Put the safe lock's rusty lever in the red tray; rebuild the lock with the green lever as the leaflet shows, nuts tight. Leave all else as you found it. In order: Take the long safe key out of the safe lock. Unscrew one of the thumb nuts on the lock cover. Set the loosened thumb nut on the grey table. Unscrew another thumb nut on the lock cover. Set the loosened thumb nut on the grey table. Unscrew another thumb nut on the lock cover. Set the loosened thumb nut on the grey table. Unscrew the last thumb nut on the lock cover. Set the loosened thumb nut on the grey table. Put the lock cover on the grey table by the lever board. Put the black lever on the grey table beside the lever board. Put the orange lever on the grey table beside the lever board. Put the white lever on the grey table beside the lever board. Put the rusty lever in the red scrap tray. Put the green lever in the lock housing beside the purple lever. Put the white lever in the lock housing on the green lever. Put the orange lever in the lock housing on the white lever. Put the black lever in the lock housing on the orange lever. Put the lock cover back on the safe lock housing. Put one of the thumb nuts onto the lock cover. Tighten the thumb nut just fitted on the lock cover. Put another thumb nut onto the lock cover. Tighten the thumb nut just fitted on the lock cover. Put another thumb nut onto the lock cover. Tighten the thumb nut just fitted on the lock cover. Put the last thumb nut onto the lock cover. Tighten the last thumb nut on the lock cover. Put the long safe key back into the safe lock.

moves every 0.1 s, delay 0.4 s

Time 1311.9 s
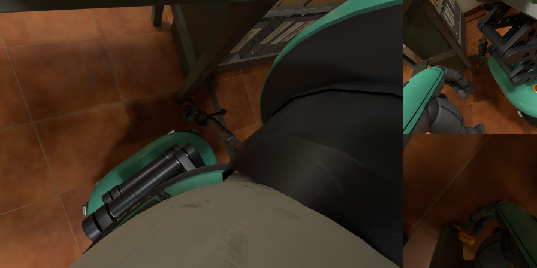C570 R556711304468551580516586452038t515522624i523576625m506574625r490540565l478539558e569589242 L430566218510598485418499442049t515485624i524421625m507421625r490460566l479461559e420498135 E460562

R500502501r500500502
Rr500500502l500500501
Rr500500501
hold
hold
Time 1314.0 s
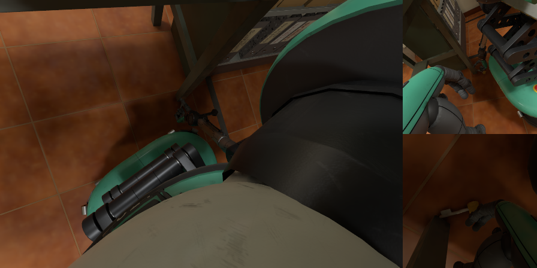C570 R547713301470555578514583447058t514510624i524583625m506583625r490540566l478539559e565590242 L430566218510598485418499442049t515485624i524421625m507421625r490460566l479461559e420498135 E460562

R487507507493500499500t500493500i500507500m500507500e488504517
R489506506494500499500t500489500i500511500m500511500
R494503504496500499500t500485500i500515500m500516500
R498501502498500500500t500488499i500512499m500513500
hold
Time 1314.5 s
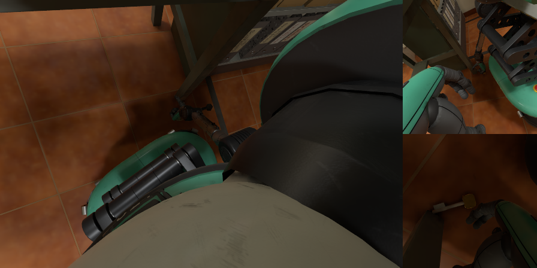C570 R540717303470564571515577438070t515504624i524589625m506589626r490540566l478539559e558592248 L430566218510598485418499442049t515485624i524421625m507421625r490460566l479461559e420498135 E460562

hold
hold
Rr500500501
Ri499500500r500497510l501499504
Ri498500500m499500500r499505534l501499523
Ri498500500m498500500r497543553l498520544
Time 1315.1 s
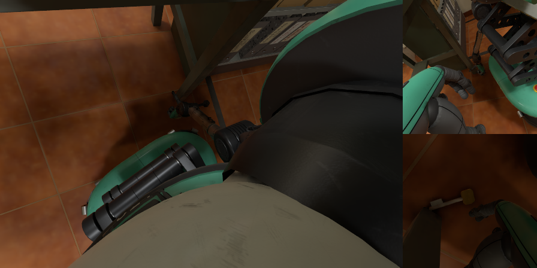C570 R538718304470566568516574435096t515488623i524605624m506606626r490540566l478539559e557592251 L430566218510598485418499442049t515485624i524421625m507421625r490460566l479461559e420498135 E460562

Rr498561543l491555541
Rr498554518l492559519
Rr499529500l496538499
Rr500513498l501515495
Rl501507496
R500503499l500506497
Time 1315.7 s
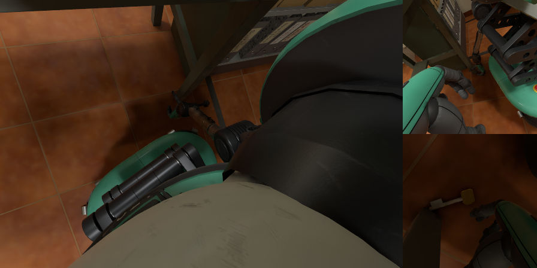C570 R538718304470566568516574435096t515488623i522606624m504606626r488587624l474575610e557592251 L430566218510598485418499442049t515485624i524421625m507421625r490460566l479461559e420498135 E460562

R500506499
R500508500
R500508500
R500507499
R501506498
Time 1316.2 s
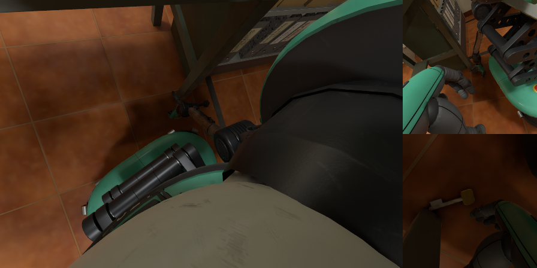C570 R538719304470566568516574435096t515488623i522606624m504606626r488606622l473602604e556593253 L430566218510598485418499442049t515485624i524421625m507421625r490460566l479461559e420498135 E460562

R504504498
R506502498
R507500497
R508500496501500500500
R508500496502500501500
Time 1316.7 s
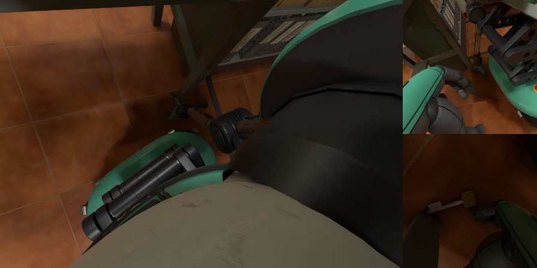C570 R538723303470566569516574435096t515488623i522606624m504606626r488606622l472604602e554593260 L430566218510598485418499442049t515485624i524421625m507421625r490460566l479461559e420498135 E460562

R507500496
R507499496501500500500i500501500
R508499497502500500500
R507499497502500501500
R508500497502500501500
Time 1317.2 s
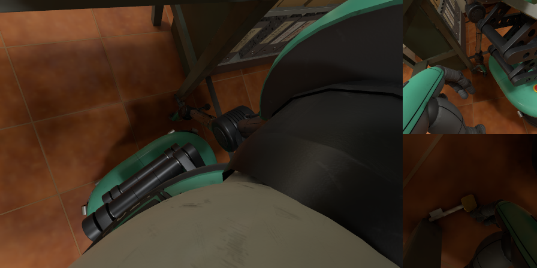C570 R542723302469565570515576436096t515488623i521605625m504606626r488606622l472604602e557593259 L430566218510598485418499442049t515485624i524421625m507421625r490460566l479461559e420498135 E460562

R507500497
R508499498502500500500
R508499498502500501500e504499499
R508499498e503499501
R508499499501500501500e503499500
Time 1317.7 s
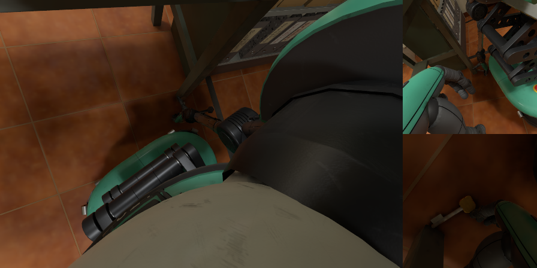C570 R546723300469563572514578438096t515488623i521604625m504606626r488606622l472604602e560592259 L430566218510598485418499442049t515485624i524421625m507421625r490460566l479461559e420499135 E460562

R509499499502500500500e502500498
R510500499t504499500
R508499499501501501500
R505499499
hold
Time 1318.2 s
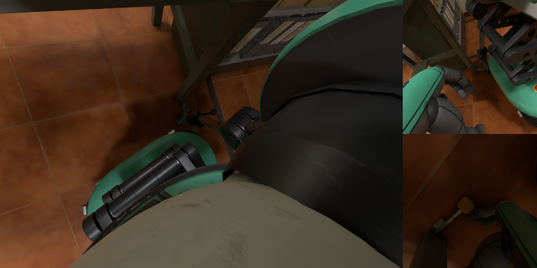C570 R550722299468560573514579441096t511489623i521604625m504606626r488606622l472604602e562592258 L430566218510598485418499442049t515485624i524421625m507421625r490460566l479461559e420499135 E460562

Rt499500500
hold
hold
hold
hold
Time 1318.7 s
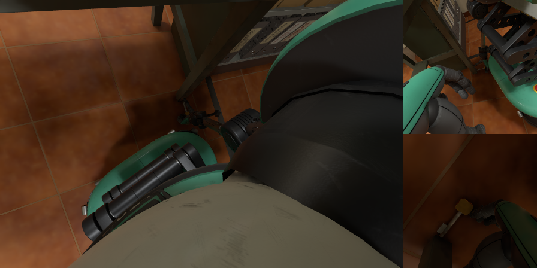C570 R553722299468559574512580441096t515488623i521604625m504606626r488606622l472604602e562592258 L430566218510598485418499442049t515485624i524421625m507421625r490460566l479461559e420499135 E460562

Re495501497
hold
R501498500500500499500e498500493
R502494500e509498485
R499491497500500500500e517496480
R501493496498500500500e515497485
R507496498496500499500e507498492
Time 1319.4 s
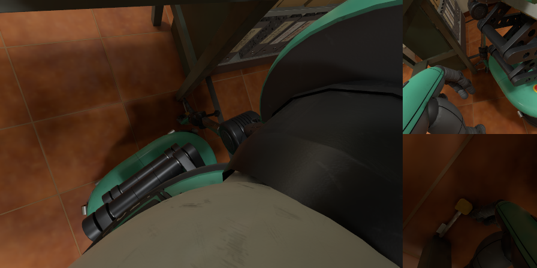C570 R553722299469559574513580442096t515488623i521604625m504606626r488606622l472604602e561592256 L430566218510598485418499442049t515485624i524421625m507421625r490460566l479461559e420499135 E460562

R512499499495500498500
R513500499495501498500
R514500499494501498500
R514500499494500498500
R512501499495500498500
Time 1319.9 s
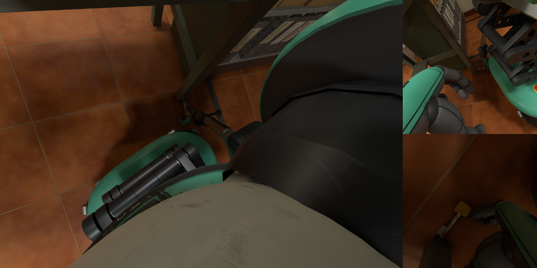C570 R556720298470563571515577438096t515488623i521604625m504606626r488606622l472604602e566591250 L430566218510598485418499442049t515485624i524421625m507421625r490460566l479461559e420499135 E460562

R509502500497500499500
R504503501498500500500
R500503501
R499503500
R500504500499500499500
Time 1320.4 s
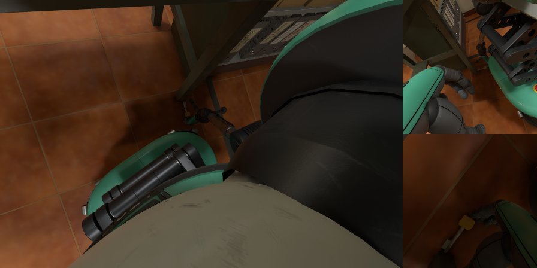C570 R562720297472570565516570431096t515488623i521604625m504606626r488606622l472604602e567591252 L430566218510598485418499442049t515485624i524421625m507421625r490460566l479461559e420499135 E460562

R500504501
R500504501
R499503501
R499503502
R500502503
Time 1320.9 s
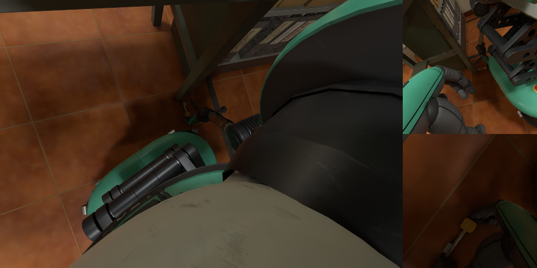C570 R562722298472572564517569430096t515488623i521604625m504606626r488606622l472604602e565591256 L430566218510598485418499442049t515485624i524421625m507421625r490460566l479461559e420499135 E460562

R500501503
R499500503
R499500503
R499500503
R499500502
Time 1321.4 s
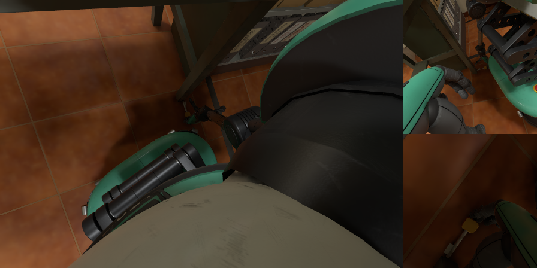C570 R562724298472572564517569430096t515488623i521604625m504606626r488606622l472604602e563592260 L430566218510598485418499442049t515485624i524421625m507421625r490460566l479461559e420499135 E460562

R499500503m500500499
R498500504
R498499505
Ri501502499
Rm500500501
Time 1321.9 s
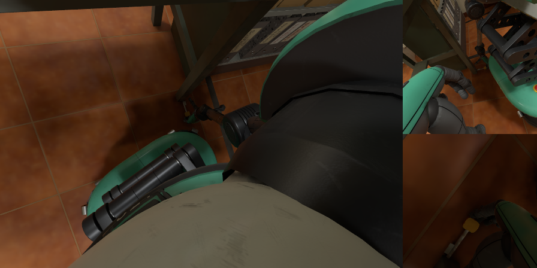C570 R562724299473572563517569429096t515488623i521604625m504606625r488606622l472604602e563592262 L430566218510598485418499442049t515485624i524421625m507421625r490460566l479461559e420499135 E460562

hold
R498499503
hold
R498499503
Ri501503499
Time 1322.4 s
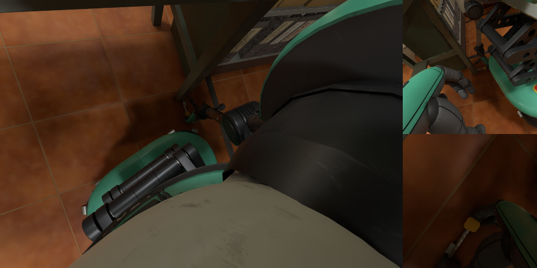C570 R562724300473573563517568429096t515488623i521605624m504606625r488606622l472604602e562592263 L430566218510598485418500442049t515485624i524421625m507421625r490460566l479461559e420499135 E460562

hold
R498498502503501501500
R498497502504501501500
R498496501505500502500
R499495500505500502500
R500494500506500502500
R500493499506500502500m500496501
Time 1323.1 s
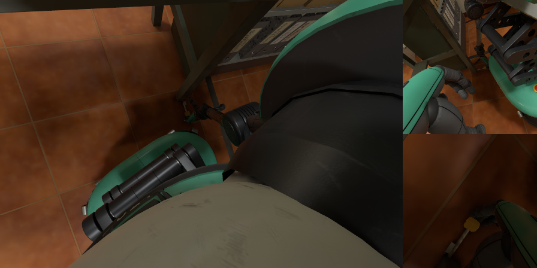C570 R562724300473572564517569430096t515488623i522606624m504608625r488606622l472604602e563592261 L430566218510598485418499442049t515485624i524421625m507421625r490460566l479461559e420499135 E460562

R499492499505500502500i499500500
R499491499505500502500m500495501
R500490499506500501500i499499500m500494501
R500490500506501501500
R499491500505501502500m500494501
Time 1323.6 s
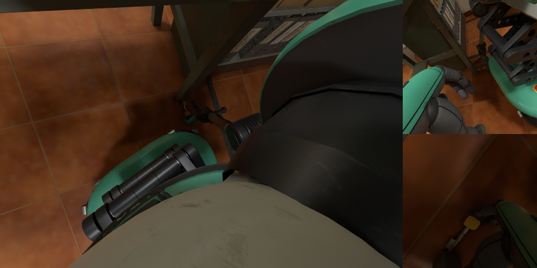C570 R562721299470565570514575435096t515488623i522607624m504609625r488606622l472604602e566591254 L430566218510598485418499442049t515485624i524421625m507421625r490460566l479461559e420499135 E460562

R499491501505501502500i500499501
R499491501505501501500m500494501
R499490502505501501500
R499490503504500501500m500493501
R499491504504500501500
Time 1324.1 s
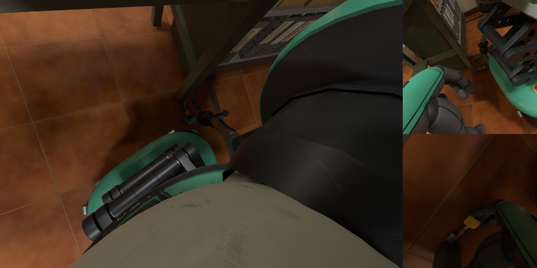C570 R562716299470559575512580442096t515488623i521607624m504608625r488606622l472604602e569590246 L430566218510598485418499442049t515485624i524421625m507421625r490460566l479461559e420499135 E460562

R497492504
R497493504503501501500
R497495504
hold
R498498503502500500500
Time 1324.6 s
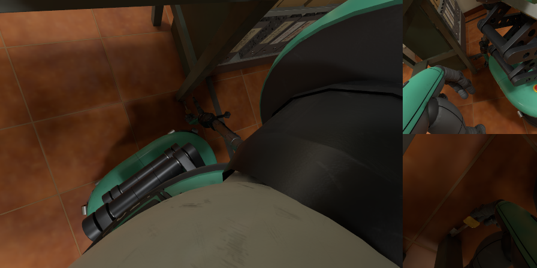C570 R562712299470555578511583446096t515488623i521606624m504606625r488606622l472604602e571588240 L430566218510598485418499442049t515485624i524421625m507421625r490460566l479461559e420499135 E460562

hold
Rm500495502
Rt500502501i500498501m500494502r500498500l500499501
Rm501493502
R497498503502501501500t500501500i500496501m501495501r500499500
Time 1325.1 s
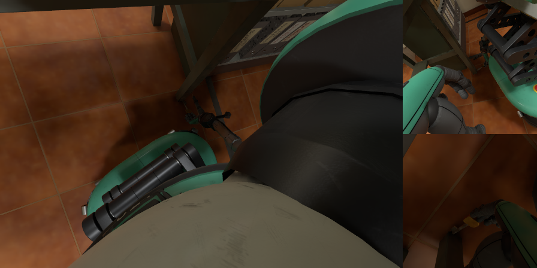C570 R562711299470554579511584447096t515488623i521606624m504606625r488606622l472604602e571588239 L430566218510598485418499442049t515485624i524421625m507421625r490460566l479461559e420499135 E460562

Rt500502501i500498501m500499500r500498500l500498501
R497497504503501500500t500512503i500494502m500497500r500495500l500496502
R497496504t501525504i500490502m500492501
R497496504t501538502i500483502m500487501r500495500l500497502
R497496505502501501500t502537498i500483501m500486501
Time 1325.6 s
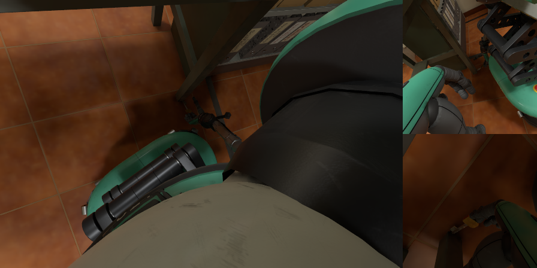C570 R562711299470553579510584447096t515490624i521600626m504605625r488604622l472602603e571588239 L430566218510598485418499442049t515485624i524421625m507421625r490460566l479461559e420499135 E460562

R497496505t503539491i500482498m500486500r500497500l500498501
R497497505503501500500t499482498i501506497m500485500r500484500l501486504
R497498504t498478500i501506497m500485500r500482500l500485505
R498498503t498483501i500498498m500477499r500479500l500482502
R499498502t499495499i500496498m500490499r500492500l500494500
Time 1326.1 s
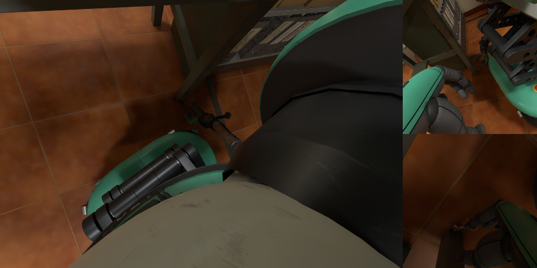C570 R561709300471552580509585449029t517538624i520574629m504591625r488597622l472598606e571587237 L430566218510598485418499442049t515485624i524421625m507421625r490460566l479461559e420499135 E460562

R499499501501501500500t500493500i500504499m500506500r500503500l500502499
R498499502t500498500i500504500m500510501r500504500l500507500
R498499503501500500500t500496500i500504500m500508501r500503500l500502500
R499500503501500500500t500499500i500499500m500502500
R500500502501501500500t500495500i500504500m500504500r500504500l500501500
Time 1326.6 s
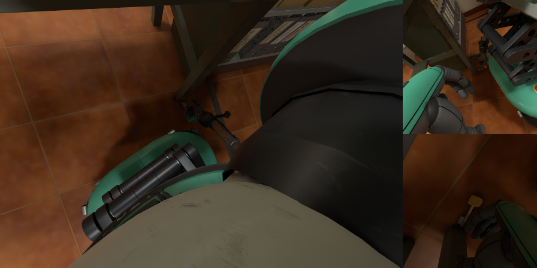C570 R561708302472550582509586451042t515517624i521576625m504572625r488577622l472581610e570588237 L430566218510598485418499442049t515485624i524421625m507421625r490460566l479461559e420499135 E460562

R500500501t500499500i500501500m500501500r500501500l500499500
R499501500501500500500t500499500i500501500m500501500r500501500l501500500
R499501501501500500500
hold
hold
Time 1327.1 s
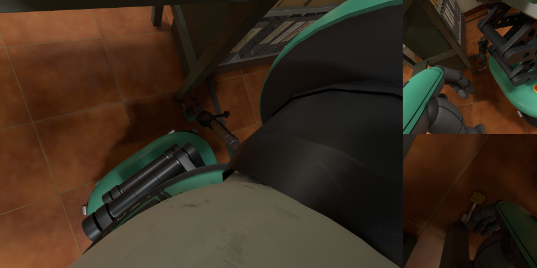C570 R560708303473548583508587452054t515513625i521581626m504581625r488582622l472584610e569588238 L430566218510598485418499442049t515485624i524421625m507421625r490460566l479461559e420499135 E460562

hold
R500499498499498500500t500497500i500503500m500503500r500503500l500503500
R501498497498495499500
R501497496498493498500t500494500i500506500m500506500r500506500l500503500
R501497495498493498500t500498500i500502500m500502500r500502500
R501497495497493499500t500493500i500506500m500506500r500506500l500504499
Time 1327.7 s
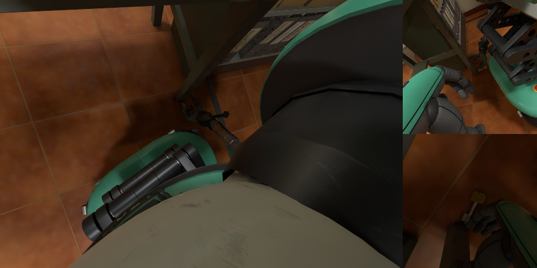C570 R560708303473548583509588453053t515513625i521581626m504581625r488582622l473584610e570588238 L430566218510598485418499442049t515485624i524421625m507421625r490460566l479461559e420499135 E460562

R502498496497493499500t500497500i500503500m500503500r500502500
R502497496497492498500t500492500i500507500m500508500r500507500l500507497
R501498495497492498500t500497500i500503500m500503500r500503500l500504499
R501501496497494498500t501493500i500507500m500507500r500508500l500507497
R502505498496496498500t501496500i500504500m500503500r500504499l500502499
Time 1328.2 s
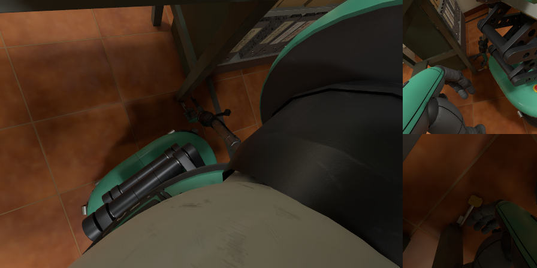C570 R560707301464552577517585450067t515506625i521588626m504588625r488589622l473589609e571587236 L430566218510598485418499442049t515485624i524421625m507421625r490460566l479461559e420499135 E460562

R502509498495498498500t500493500i500507500m500507500r500507499l500505498
R502511498495499498500t500497500i500503500m500504500r500503500l500503499
R502513497494499498500t500495500i500505500m500506500r500505500l500505498
R502513498494499498500t500496499r500504500
R502514498494499498500t500495499i500504499m500505500r500505500l500503498
